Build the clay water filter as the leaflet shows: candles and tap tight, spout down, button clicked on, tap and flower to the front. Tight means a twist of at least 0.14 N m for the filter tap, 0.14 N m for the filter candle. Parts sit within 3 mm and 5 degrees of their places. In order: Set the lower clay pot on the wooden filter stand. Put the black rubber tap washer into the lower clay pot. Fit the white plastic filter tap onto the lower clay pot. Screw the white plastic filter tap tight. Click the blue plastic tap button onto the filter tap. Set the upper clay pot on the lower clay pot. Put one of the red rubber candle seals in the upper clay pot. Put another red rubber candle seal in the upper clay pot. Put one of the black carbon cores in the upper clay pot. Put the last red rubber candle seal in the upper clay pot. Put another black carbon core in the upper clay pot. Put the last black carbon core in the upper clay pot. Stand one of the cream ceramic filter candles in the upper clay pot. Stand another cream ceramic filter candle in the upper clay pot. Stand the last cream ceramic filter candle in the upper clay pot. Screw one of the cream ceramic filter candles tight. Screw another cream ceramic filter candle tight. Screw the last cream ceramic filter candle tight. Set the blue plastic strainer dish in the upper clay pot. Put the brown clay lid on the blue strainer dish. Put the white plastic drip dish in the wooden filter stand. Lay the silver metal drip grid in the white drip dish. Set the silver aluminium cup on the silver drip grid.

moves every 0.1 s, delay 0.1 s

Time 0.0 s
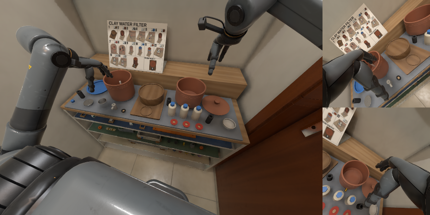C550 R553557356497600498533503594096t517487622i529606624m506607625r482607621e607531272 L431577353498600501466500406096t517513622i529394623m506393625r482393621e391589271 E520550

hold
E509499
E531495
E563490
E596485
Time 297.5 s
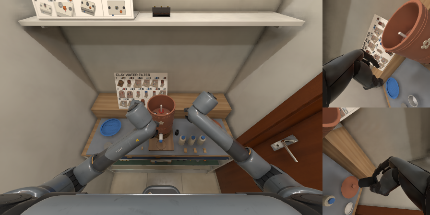C550 R562617350543590501515492599013t517526624i525565625m506545564r486543556e594610264 L465623336455588514492511401020t517479624i526428625m506456574r487460566e418617254 E500550

R457485510e475497533 L491515481500508500500
R456486509500499501500 L491516480500509500500
R456486509500498501500 L492516480500509500500
R457488509 L493517481500509500500
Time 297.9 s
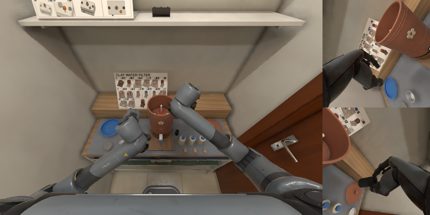C550 R542611354542591502512492599012t517526624i525565625m506545564r486543556e581609277 L461630327457588519479511403020t517479624i526428625m506456574r487460566e408614241 E500550

R458491508500499500500 L494519481500509500500
R459495508 L496522481500510500500
R461499507 L498524481500511500500
R465503505 L499525482500510500500e481481479
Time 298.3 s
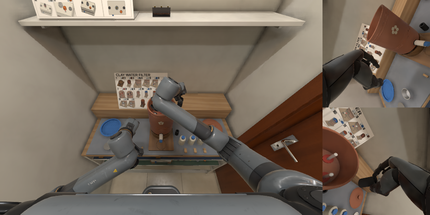C550 R524609357543590502512492599012t517526624i525565625m506545564r486543556e567606286 L460639319460588526464511407020t517479624i526428625m506456574r487460566e399607228 E500550

R469506504501502501500t501511497 L500525483500510499500e483482483
R476510503501505500500 L500523485500510500500
R483515502500507500500 L501520487500508500500
R490518502500509501500e486498502 L502516490500507500500
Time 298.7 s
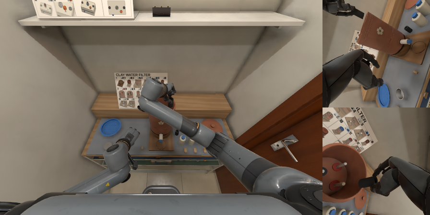C550 R513613359543590500518492598012t515526623i525565625m506545564r486543556e558605289 L460649312464588532451511413020t517479624i526428625m506456574r487460566e394601222 E500550

R495521501500511500500 L503514491500506500500
R499520501500510500500 L503511493500504499500
R500519501500509501500 L501509495500503500500
R500516500500507500500 L501507496500503500500
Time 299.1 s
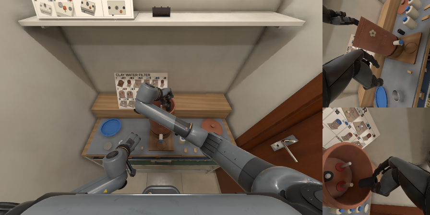C550 R511622359542591493534492594012t515526623i525565625m506545564r486543556e552605288 L461654309467588534445511417020t517479624i526428625m506456574r487460566e392599219 E500550

R500513500500505500500t504511498 L501505497500503500500
R500511500501504500500 L501504498
R501508501500503500500 L500503498500501500500
R501505500500502500500
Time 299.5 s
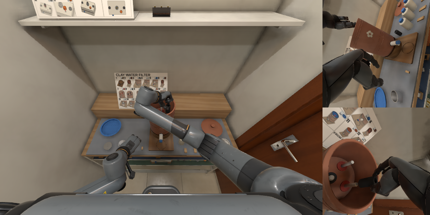C550 R511627359542590490540492591012t516526624i525565625m506545564r486543556e551606287 L461656308468588535443511419020t517479624i526428625m506456574r487460566e392598219 E500550

R500503500
L501500500
hold
hold
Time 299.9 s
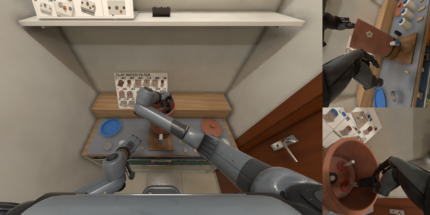C550 R511628359541590490540491591012t517526624i525565625m506545564r486543556e550606287 L461656308468588535443511419020t517479624i526428625m506456574r487460566e392598219 E500550

L500500500
R500500500500501500500
R500500499
R500500498501500500500
R500502497
